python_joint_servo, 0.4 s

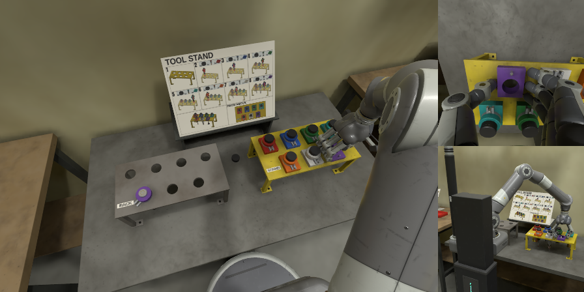R joints 27 40 -21 92 1 62 -160, 503 -394 170, -1 2 -100, 2 100 2, 60, tips 0 -42 176, 30 41 178, 0 40 178, -30 40 178. Torso joints 758. Base. Camera 222 151 839, 52 -14 -84, -27 -96 0
arm.servo_j([0.464, 0.692, -0.373, 1.597, 0.015, 1.087, -2.796])
arm.gripper.move(0.060)
arm.move_thumb(0.000, -0.042, 0.176)
arm.move_index(0.030, 0.041, 0.178)
arm.move_middle(0.000, 0.040, 0.178)
arm.move_ring(-0.030, 0.040, 0.178)
torso.move(0.758)
base.move(0.000, 0.000, 0.000)

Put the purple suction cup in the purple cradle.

arm.servo_j([0.460, 0.650, -0.381, 1.585, -0.026, 1.149, -2.801])
arm.move_index(0.030, 0.040, 0.178)
arm.move_middle(0.000, 0.041, 0.178)
arm.move_ring(-0.030, 0.041, 0.178)
